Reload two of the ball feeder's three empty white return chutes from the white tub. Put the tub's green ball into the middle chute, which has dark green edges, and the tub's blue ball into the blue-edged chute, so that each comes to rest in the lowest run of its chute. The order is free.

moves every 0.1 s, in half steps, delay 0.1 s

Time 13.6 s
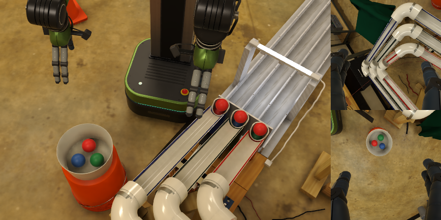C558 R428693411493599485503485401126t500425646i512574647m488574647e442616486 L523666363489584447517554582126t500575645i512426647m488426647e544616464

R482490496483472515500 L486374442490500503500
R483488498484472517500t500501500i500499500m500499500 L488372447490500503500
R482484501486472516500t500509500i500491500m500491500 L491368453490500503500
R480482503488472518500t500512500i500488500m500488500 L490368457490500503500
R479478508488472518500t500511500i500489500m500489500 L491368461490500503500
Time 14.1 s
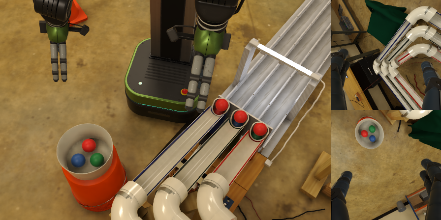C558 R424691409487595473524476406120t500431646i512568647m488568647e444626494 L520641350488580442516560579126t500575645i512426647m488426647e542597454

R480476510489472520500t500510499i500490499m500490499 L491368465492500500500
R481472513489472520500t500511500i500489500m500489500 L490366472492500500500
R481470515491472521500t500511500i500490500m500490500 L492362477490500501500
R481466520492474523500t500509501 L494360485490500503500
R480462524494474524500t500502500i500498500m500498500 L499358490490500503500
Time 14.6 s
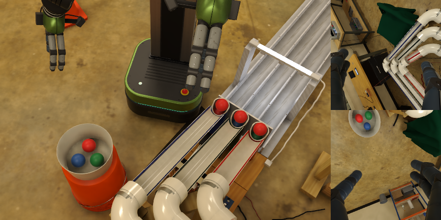C558 R420686411481591463546474415086t500448646i512551647m488551647e446634503 L518614342487576437516564575126t500575645i512426647m488426647e540576449

R481460528494476524500t500508500i500494500m500494500 L503364495490500503500
R481462530496478522500t500519498i500485499m500485499 L506376500492500502500
R485466529497482519500t500506500i500495500m500495500 L505398505494500502500
R488472526498488515500t500492500i500505500m500505500 L504418505494500502500
R493480519499492511500 L502446508
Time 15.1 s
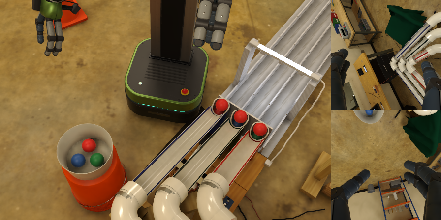C558 R416679416474586456562480424064t500461646i512541647m488541647e448641512 L519588340486573433514569571126t500575645i512426647m488426647e541559447

hold
L502488508
hold
hold
hold
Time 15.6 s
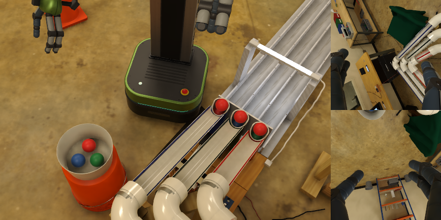C558 R415677417473585455565482426082t500450646i512549647m488549647e448643515 L519583339486572432514570570126t500575645i512426647m488426647e541554448

hold
hold
R499498504
hold
R499498504
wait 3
R501502504 L502504508
R501510504e499510496 L502512508e500502500
R501522502e499522496 L502522508e500514500
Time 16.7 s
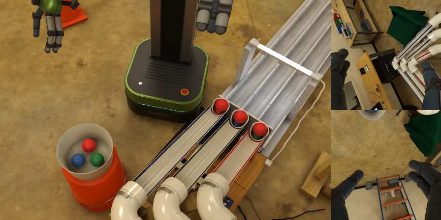C558 R415677418472585455565482426082t500450646i512549647m488549647e448643515 L519583339486572432514570570126t500575645i512426647m488426647e541554448

R501532502e498534494 L500534508e500526500
R501542502e498542494 L500542508e500536500
R501550502e499548496 L500552508e500546500
R501560502e499552498 L502560508e500558500
R501564502e499554498 L503564510e500562500
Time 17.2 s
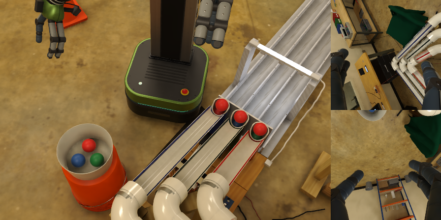C558 R415684418472585455565482426082t500450646i512549647m488549647e448650515 L519590339486572432514570570126t500575645i512426647m488426647e541561448

R501562502e499554498 L503562510e500560500
R501556502e499554496 L502556508e500552500
R499554504e499554496 L500554508e500546500
R499554504e499554496 L500554508e500544500
R499554504e499554496 L500556508e500546500
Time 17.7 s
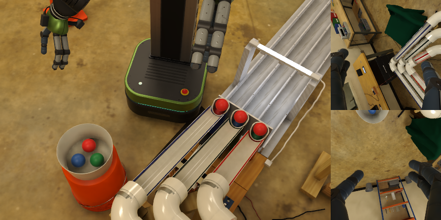C558 R415697417472585455565482426082t500450646i512549647m488549647e448661515 L519603339486572432514570570126t500575645i512426647m488426647e541575447

R501556502e499554496 L500556508e500548500
R501556502e499554496 L502558508e500550500
R501554502e499554496 L502554508e500548500
R501554502e499554496 L502556508e500548500
R501552502e499554496 L502554508e500546500
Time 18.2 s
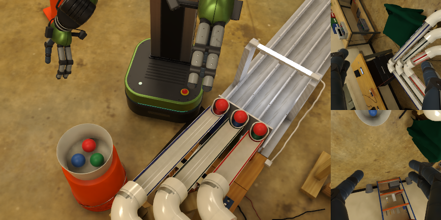C558 R415709418472585455565482426082t500450646i512549647m488549647e448673515 L519615340486572432514570570126t500575645i512426647m488426647e541587447

R501556502e499554496 L500556508e500548500
R501554502e499554496 L500554508e500546500
R501556502e499554496 L500554508e500548500
R501556502e499554496 L502556508e500548500
R501556502e499554496 L502556508e500550500
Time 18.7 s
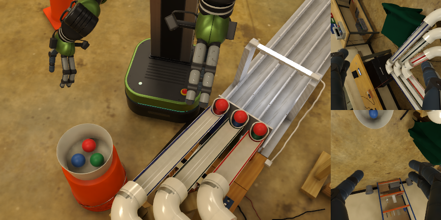C558 R415720418472585455565482426082t500450646i512549647m488549647e448685515 L519627340486572432514570570126t500575645i512426647m488426647e541598447

R501552502e499554496 L502554508e500546500
R501554502e499554496 L502556508e500548500
R499554502e499554496 L500554506e500546500
R499556502e499554496 L500556506e500548500
R499554502e499554496 L500554506e500548500
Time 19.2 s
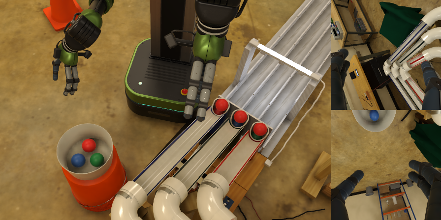C558 R415732418472585455565482426082t500450646i512549647m488549647e448696515 L519638340486572432514570570126t500575645i512426647m488426647e541610447

R501554502e499554496 L502554508e500546500
R501554502e499554496 L502554508e500548500
R501554502e499554496 L502554508e500548500
R501552502e499554496 L502552506e500546500
R501546502e499554496 L502548506e501538502
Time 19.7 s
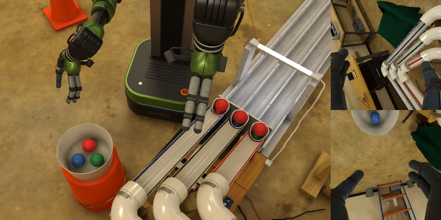C558 R415743418472585455565482426082t500450646i512549647m488549647e448708515 L519650340486572432514570570126t500575645i512426647m488426647e541621447

R501538502e500550494 L500538506e501528502
R501528502e499538496 L500528508e501518502
R501518502 L500516508
hold
hold
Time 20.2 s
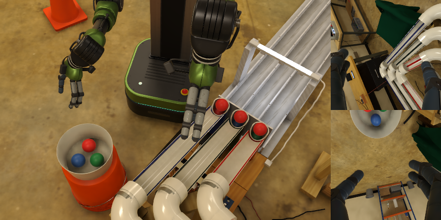C558 R415751418473585455565482426082t500450646i512549647m488549647e448717515 L519658340486572432514570570126t500575645i512426647m488426647e541629448

hold
L502502506
R501504502 L502506506
R501510502e499510496 L502510506e500506500
R501520502e499522496 L502520508e500518500
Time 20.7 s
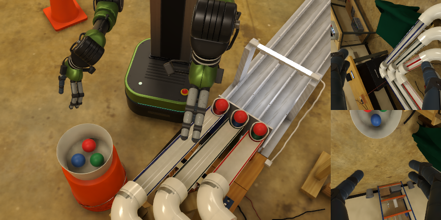C558 R415752418472585455565482426082t500450646i512549647m488549647e448718515 L519658340486572432514570570126t500575645i512426647m488426647e541629448

R501530502e499534496 L502532508e500528500
R499540502e499542496 L502540508e500536500
R499550502e499548498 L500550506e500546500
R499560502e499552498 L500560506e500558500
R501564502e499554498 L500566506e500566500
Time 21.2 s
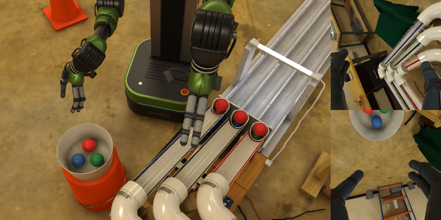C558 R415761418472585455565482426082t500450646i512549647m488549647e448727515 L519667340486572432514570570126t500575645i512426647m488426647e541638448

R501564502e499554498 L502566508e500564500
R501558502e499554498 L502560508e500556500
R501554502e499554498 L502554506e500550500
R501554502e499554496 L502552506e500548500
R501554502e499554496 L500554506e500548500
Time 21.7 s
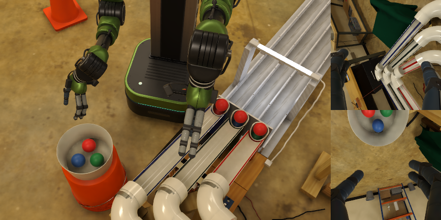C558 R415772418472585455565482426082t500450646i512549647m488549647e448736515 L519679340486572432514570570126t500575645i512426647m488426647e541649447

R501556502e499554496 L500556506e500552500
R500554500e499554496 L500554506e500548500
R500556500e499554496 L502556506e500550500
R501552502e499554496 L502552506e500548500
R501554502e499554498 L502554506e500550500
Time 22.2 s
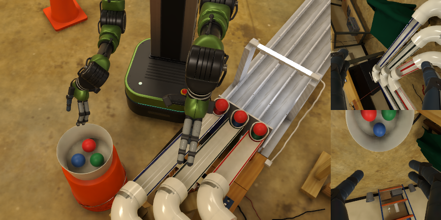C558 R415784418472585455565482426082t500450646i512549647m488549647e448747515 L519691340486572432514570570126t500575645i512426647m488426647e541661448

R501552502e499554498 L502552506e500548500
R501556502e499554498 L502556506e500552500
R501554502e499554498 L502554506e500550500
R501554502e499554498 L502556506e500550500
R501552502e499554498 L502552506e500546500
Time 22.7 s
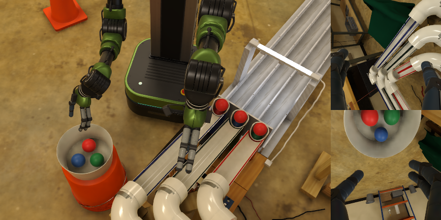C558 R415797418472585455565482426082t500450646i512549647m488549647e448761515 L519703340486572432514570570126t500575645i512426647m488426647e541675447

R501552502e499554498 L500552506e500548500
R501554502e499554498 L500552506e500548500
R498554501e499554498 L500554506e500550500
R498556501e499554498 L502556506e500552500
R498552501e499554498 L502554506e500548500
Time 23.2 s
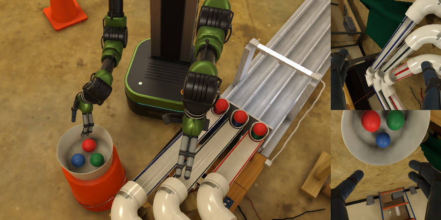C558 R415807418472585455565482426082t500450646i512549647m488549647e448770515 L519713340486572432514570570126t500575645i512426647m488426647e541683448

R501554502e499554498 L502554506e500550500
R501552502e499554498 L502552506e500548500
R501554502e499554498 L502554506e500550500
R501554502e499554498 L501554504e500550500
R501550502e499554498 L499552504e500546500
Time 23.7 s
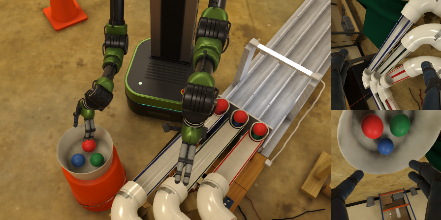C558 R415818418472585455565482426082t500450646i512549647m488549647e448782515 L519725340486572432514570570126t500575645i512426647m488426647e541695447

R501544502e499552496 L499544504e501536502
R500534500e499546496 L500534506e501526502
R500522500e499532496 L502522506e501516502
R500512500
hold
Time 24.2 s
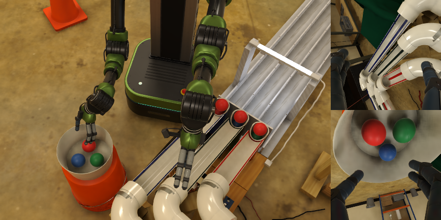C558 R415826418473585455565482426082t500450646i512549647m488549647e448792515 L519733340486572432514570570126t500575645i512426647m488426647e541703448

hold
hold
R497516490
R494536477
R487566460
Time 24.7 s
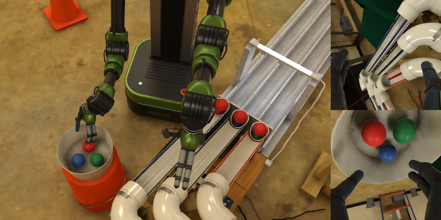C558 R415828417472585455565482426082t500450646i512549647m488549647e448792514 L519733340486572432514570570126t500575645i512426647m488426647e541703448

R482588449498500501500
R476600442
R472602441
R472590450
R474576459
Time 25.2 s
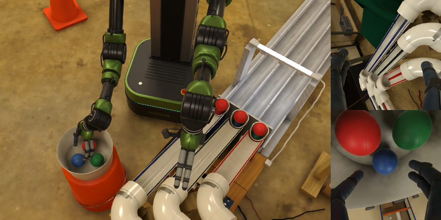C558 R410846406472585455565482426082t500450646i512549647m488549647e446786505 L519733340486572432514570570126t500575645i512426647m488426647e541703448

R481556474
R486538485
R492520494
hold
hold
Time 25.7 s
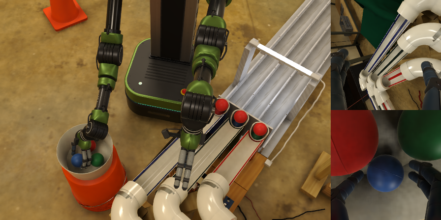C558 R407856401472585455565482426082t500450646i512549647m488549647e444777495 L519733340486572432514570570126t500575645i512426647m488426647e541703448

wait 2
Rt500504500i500495500m500495500
hold
Rt500504500
Rt500504500i500495500m500495500
Rt500504500i500495500m500495500
Rt500504500i500495500m500495500
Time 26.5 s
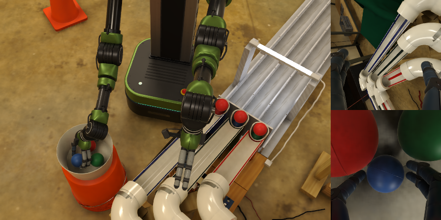C558 R407856401472585454565482426071t500455646i512543647m488543647e443776494 L519733340486572432514570570126t500575645i512426647m488426647e541703448

Rt500505500i500495500m500495500
Rt500505500i500495500m500495500
Rt500505500i500495500m500495500
Rt500501500i500499500m500499500
Rt500503499i500498499m500498499
hold
R501492504i500497500m500497500
R501480504t500504500
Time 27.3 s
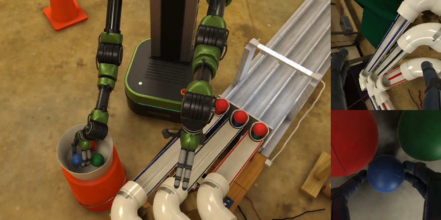C558 R407856401472585454565482426061t500459645i512538646m488538646e443776494 L519733340486572432514570570126t500575645i512426647m488426647e541703448

R504460507
R508440512
R515424523
R522412535
R530406548
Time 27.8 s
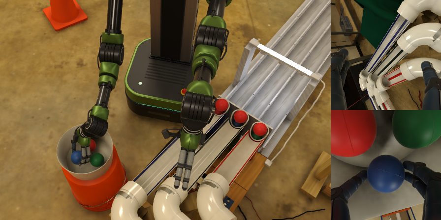C558 R408848402472585454565482426061t500460646i512538647m488538647e444781499 L519733340486572432514570570126t500575645i512426647m488426647e541703448

R536406557
R535416559
R532432558
R525452545
R516474529
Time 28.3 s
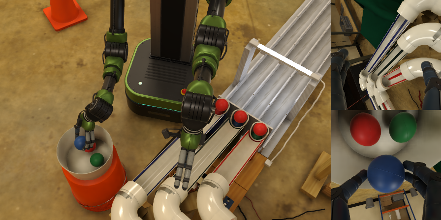C558 R415829414472584454565481426061t500460646i512538647m488538647e448791513 L519733340486572432514570570126t500575645i512426647m488426647e541703448

hold
hold
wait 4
R499498498
hold
hold
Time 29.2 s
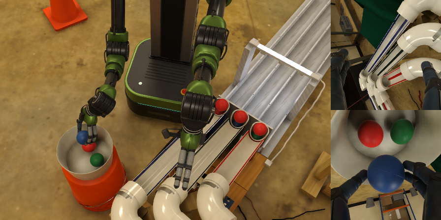C558 R416827416472585454565482426061t500460646i512538647m488538647e448792513 L519733340486572432514570570126t500575645i512426647m488426647e541703448

hold
R514484507500498500500
R532470512500494500500
R560458523498486501500
R583458529497478503500
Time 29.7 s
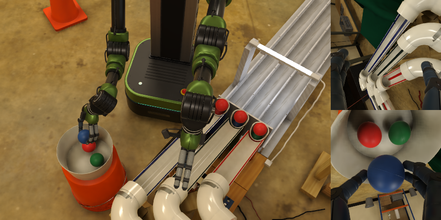C558 R421824417474585454567482428061t500460646i512538647m488538647e450793515 L519733340486572432514570570126t500575645i512426647m488426647e541703448

R603464534495470504500
R618470536495464505500
R626478536496458507500
R628484536496456509500
R630490535499452511500
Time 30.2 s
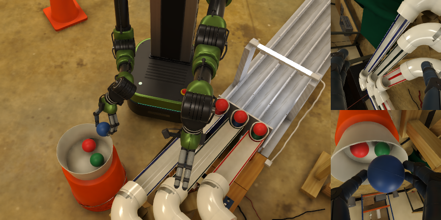C558 R441818423482582446582482445061t500460646i512538647m488538647e455797524 L519733340486572432514570570126t500575645i512426647m488426647e541703448

R630494537501450512500
R633496539504448515500
R632498537505448517500
R634500536507446519500
R634502534510446520500
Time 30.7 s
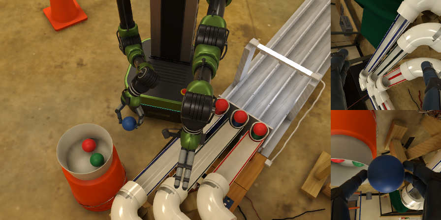C558 R472817431494582443598494481061t500460646i512538647m488538647e462801535 L519733340486572432514570570126t500575645i512426647m488426647e541703448

R636506534514444521500
R636508534516444522500
R635512532519444524500
R636516534523446523500
R635518532525446522500
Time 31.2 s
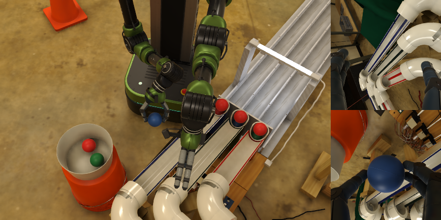C558 R497819437500587451598509516061t500460646i512538647m488538647e468800536 L519733340486572432514570570126t500575645i512426647m488426647e541703448

R633518532527448522500
R631522533529448521500
R631526531530450521500
R633530530532452518500
R632534528532454518500
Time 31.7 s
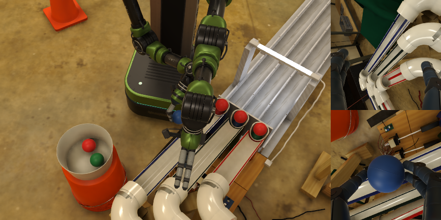C558 R524824444500595470583517553061t500460646i512538647m488538647e480796532 L519733340486572432514570570126t500575645i512426647m488426647e541703448

R630540529531458514500
R626548528530462512500
R608558525525470508500
R586566518518478505500
R555570512
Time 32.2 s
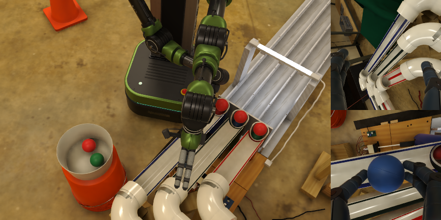C558 R550834450495599490564511576061t500460646i512538647m488538647e496785524 L519733340486572432514570570126t500575645i512426647m488426647e541703448

R529566507
R511556503
R502542501
R500524500
hold
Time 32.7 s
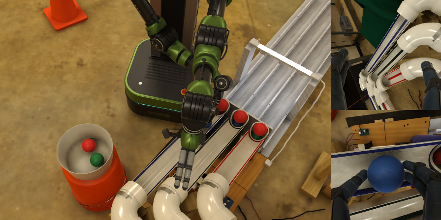C558 R555847451494600493561509579061t500460646i512538647m488538647e502780522 L519733340486572432514570570126t500575645i512426647m488426647e541703448

R498502501
hold
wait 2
R497500503
Rt500502500
Rt500501500i500499500m500499500
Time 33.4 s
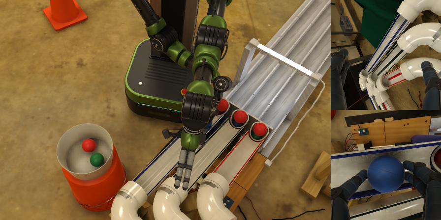C558 R555848451495600492561509579061t500460646i512538647m488538647e502780522 L519733340486572432514570570126t500575645i512426647m488426647e541703448

Rt500499500i500501500m500501500
R498496501t500498500i500503500m500503500
Rt500497500i500504500m500504500
Rt500496500i500505500m500505500
Rt500492500i500509500m500508500
Rm500507500
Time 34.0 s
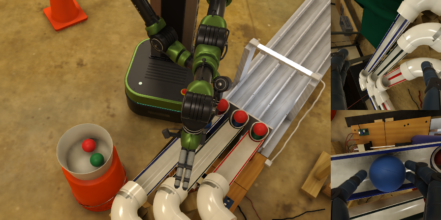C558 R555848451495600493561509579070t500456646i512543647m488543647e502780522 L519733340486572432514570570126t500575645i512426647m488426647e541703448

hold
hold
hold
R501496502
R501492502
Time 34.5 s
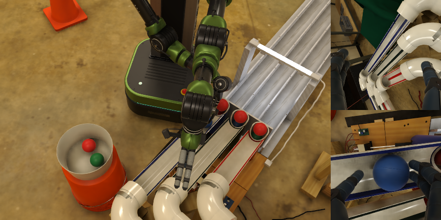C558 R555848451495600493561509579082t500450646i512549647m488549647e502780522 L519733340486572432514570570126t500575645i512426647m488426647e541703448

R501482502
R499468502
R499446502
R492426500
R466414489502498501500
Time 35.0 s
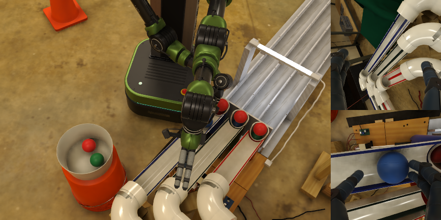C558 R555842451495600492561509579082t500450646i512549647m488549647e501781523 L519733340486572432514570570126t500575645i512426647m488426647e541703448

R433416475
R403430462
R384444455502498501500
R375456453503498503500
R373462452505498503500
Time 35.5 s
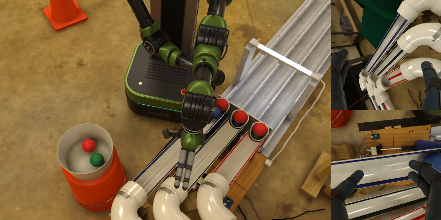C558 R539827445495600494560508580082t500450646i512549647m488549647e493786522 L519733340486572432514570570126t500575645i512426647m488426647e541703448

R370468450503498503500
R368474451503496503500
R368478451503496503500
R368480449505496503500
R370480448
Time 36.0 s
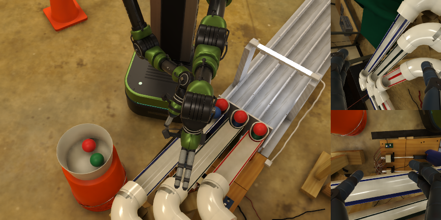C558 R513821434493600497558507581082t500450646i512549647m488549647e481790520 L519733340486572432514570570126t500575645i512426647m488426647e541703448

R372484448505496503500
R372488448
R371492446503496503500
R372494448503496503500
R372496448503496503500
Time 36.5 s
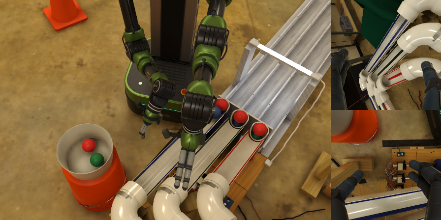C558 R486819423491600500556505583082t500450646i512549647m488549647e471790515 L519733340486572432514570570126t500575645i512426647m488426647e541703448

R370496450503496503500
R370498450
R372500450502498501500
R372504450502498501500
R372506450502498501500
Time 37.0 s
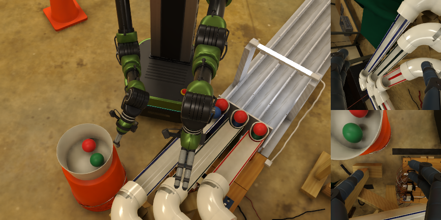C558 R460819412490599503554503584082t500450646i512549647m488549647e462788509 L519733340486572432514570570126t500575645i512426647m488426647e541703448

R373510452502496501500
R382518455
R398528461501498502500
R426536470
R449540481
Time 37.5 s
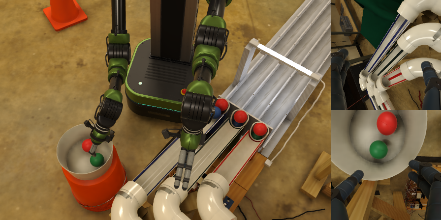C558 R436823403489599505552502585082t500450646i512549647m488549647e452783501 L519733340486572432514570570126t500575645i512426647m488426647e541703448

R470528489
R487516497
hold
hold
hold
